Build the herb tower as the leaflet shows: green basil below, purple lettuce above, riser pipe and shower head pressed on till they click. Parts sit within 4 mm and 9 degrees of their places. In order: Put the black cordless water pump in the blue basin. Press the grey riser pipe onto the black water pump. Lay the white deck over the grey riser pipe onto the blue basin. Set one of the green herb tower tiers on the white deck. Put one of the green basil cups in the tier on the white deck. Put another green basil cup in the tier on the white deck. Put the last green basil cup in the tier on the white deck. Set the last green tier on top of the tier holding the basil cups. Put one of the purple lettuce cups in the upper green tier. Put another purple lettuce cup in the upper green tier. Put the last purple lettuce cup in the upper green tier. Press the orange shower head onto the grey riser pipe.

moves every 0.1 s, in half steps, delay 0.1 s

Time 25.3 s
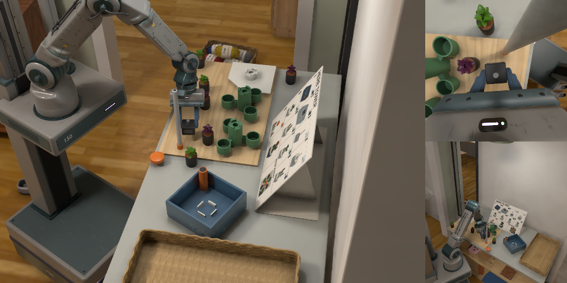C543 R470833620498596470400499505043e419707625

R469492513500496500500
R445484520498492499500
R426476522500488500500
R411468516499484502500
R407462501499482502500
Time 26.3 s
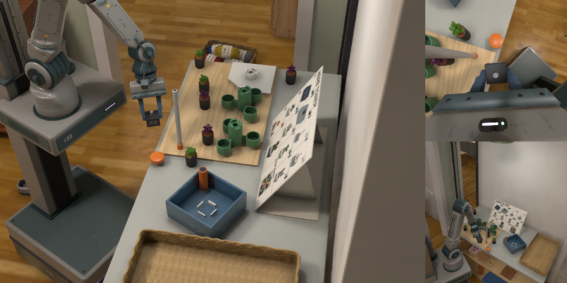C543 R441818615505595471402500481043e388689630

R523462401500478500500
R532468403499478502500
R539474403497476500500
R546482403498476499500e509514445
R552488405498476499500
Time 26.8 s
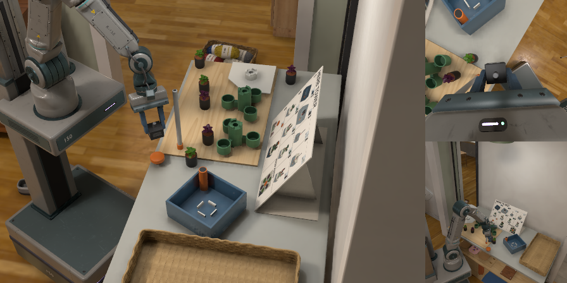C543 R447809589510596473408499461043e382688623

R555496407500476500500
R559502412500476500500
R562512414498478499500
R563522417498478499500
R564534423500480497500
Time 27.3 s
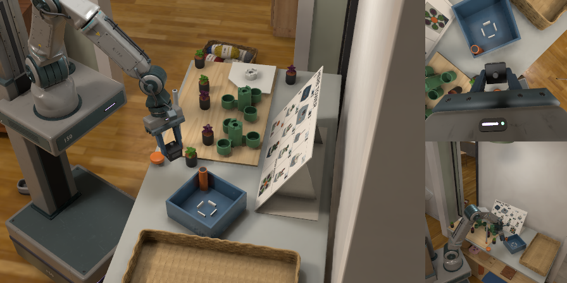C543 R462809565515596477419499442043e389696604

R565544428500480497500
R562556436498480499500e540570425
R559566444500482500500
R552570453500484500500
R546568466500486497500
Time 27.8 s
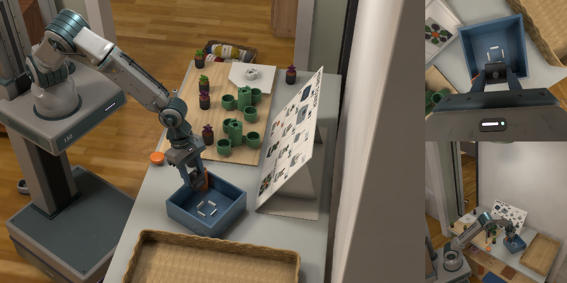C543 R478822546519596480431499428043e400714584

R534554480500490497500
R521536491498494499500
R510518497
R504504501500498500500
hold
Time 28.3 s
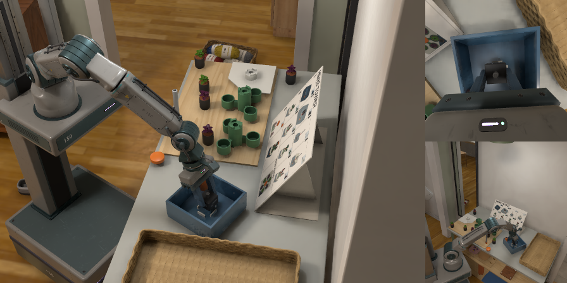C543 R485835540521596482437499423043e407726577

hold
R499500502
hold
hold
R493502500
R488506499500500503500
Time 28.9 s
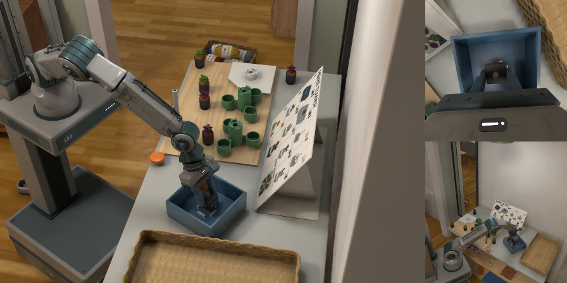C543 R485835540521596482437499422043e407726577

R491512499
R497518500
R500518500
R500516500
R500516500
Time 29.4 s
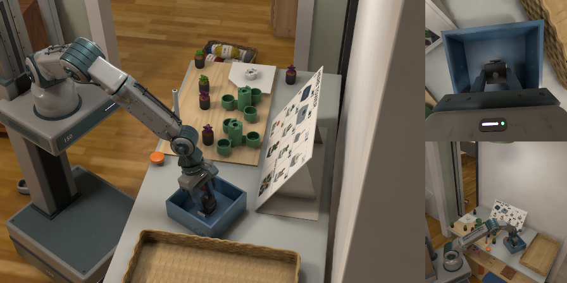C543 R484839540520596482437499422043e407728576

R499518502
hold
R500504500
hold
hold
R500502500500500500515
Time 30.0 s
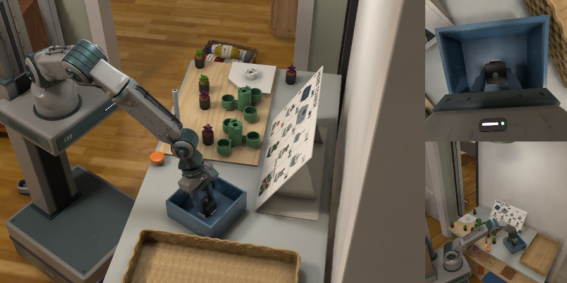C543 R484842540520596482437498422043e409729576

hold
hold
hold
R499490502
R495476504
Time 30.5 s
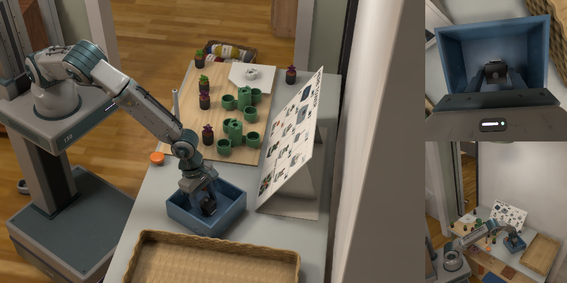C543 R484842540520596482437498422058e409729576

R489456509
R485436514
R481420523500500500490
R476410534e455438529
R476406544500498500500
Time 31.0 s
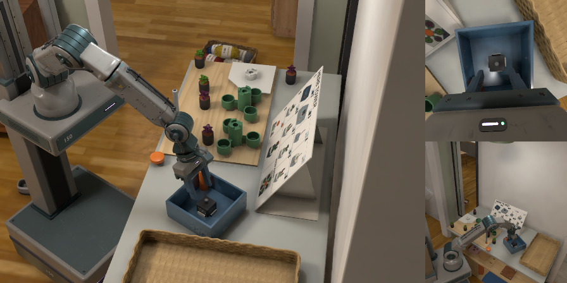C543 R480827544520596482437499422048e403720580

R478410556
R483416566500496500500
R483420573500494500500
R482424578498492499500
R483428581498492499500
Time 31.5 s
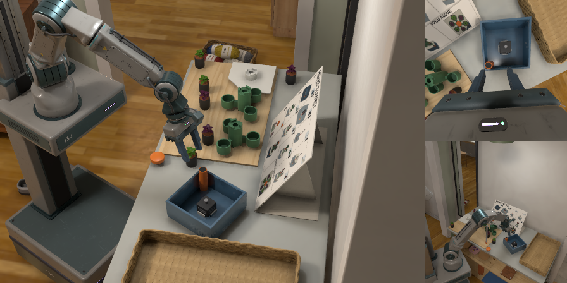C543 R475803560522596482440499420048e391703593

R485432585498494499500
R484436586501494498500
R480440588501494498500
R478444590498494499500
R476450593498492499500
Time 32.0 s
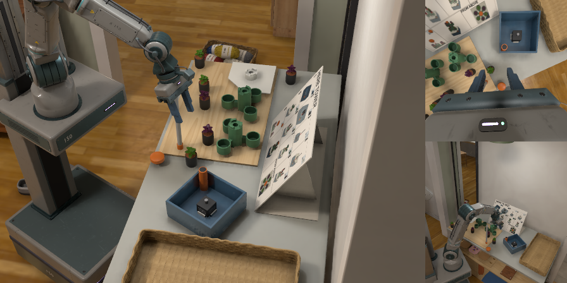C543 R470785583525595482445499417048e380691612

R472458595
R466472591500496500500
R461492583
R463508567
R470516543
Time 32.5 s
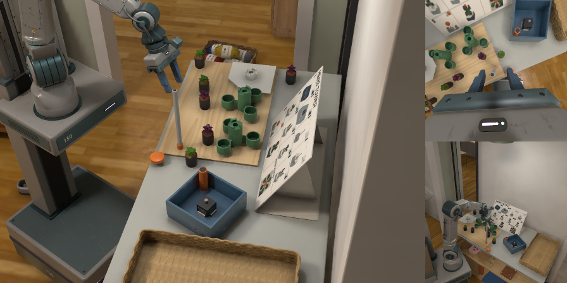C543 R462778607527595482448499415048e370684636

R483514520
R493508507
hold
hold
hold
R504510498
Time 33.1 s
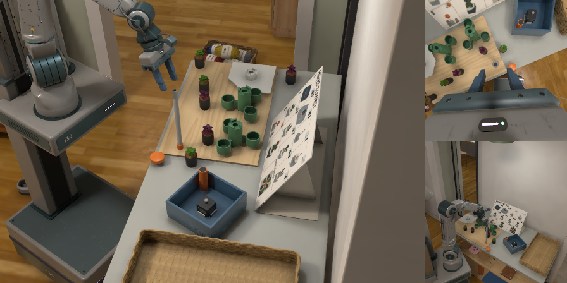C543 R459780612527595483448499415048e367684641

R508522496
R512540494500498500500
R516552491
R519554491
R517550490
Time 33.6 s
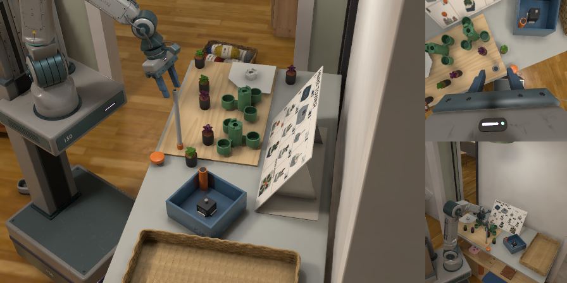C543 R461788610527595483449499414048e372685632

R511538495e525512457
R507526497e516510470
R502514497e509504487
hold
hold
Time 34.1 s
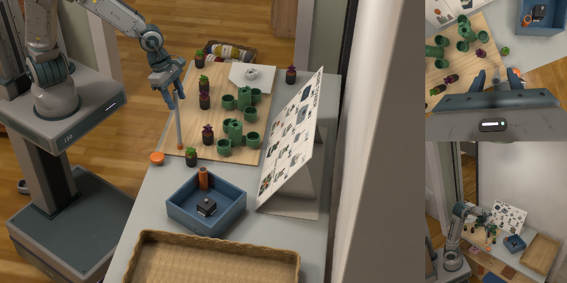C543 R464797609527595483449499414048e378688623

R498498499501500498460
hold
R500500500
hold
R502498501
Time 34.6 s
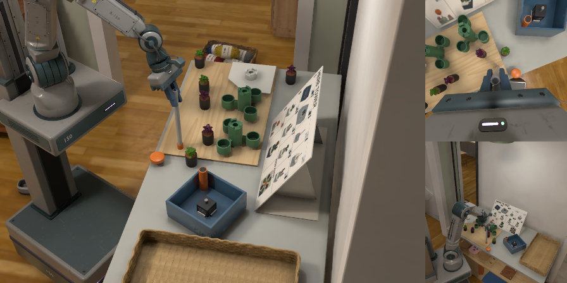C543 R464797609527595483449499414015e378687623

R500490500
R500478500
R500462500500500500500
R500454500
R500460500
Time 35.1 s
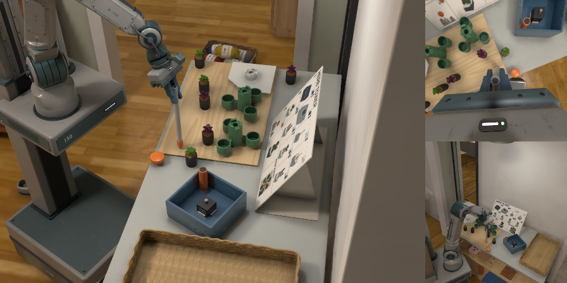C543 R464793609527595483449499414016e376686626

R500472500
R501484498
hold
R500500500
hold
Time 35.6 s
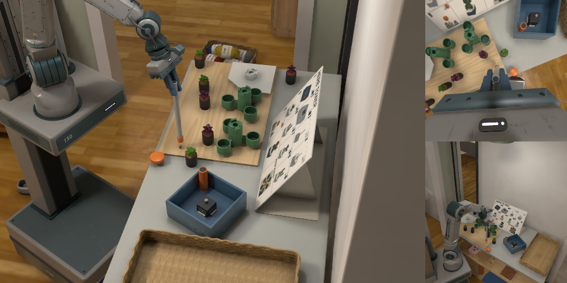C543 R464786609527595483449499414015e373685630

R500498500
R500484497
R500468493500502500500
R502446477
R508432454499504502500
R513436429
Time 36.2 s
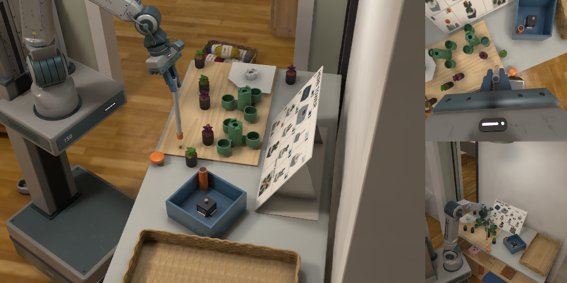C543 R464779607527595483448499415015e371685633

R520448412500504500500
R524462400501506498500
R528472397
R532482395500504500500e527524416
R535490395500506500500e529530413
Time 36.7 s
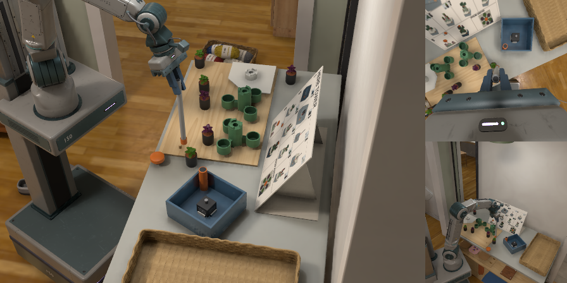C543 R469766583526595482445500417015e374687622

R536500393498506499500
R538508397498506499500
R540518401
R541528404500504500500
R534542414498504499500
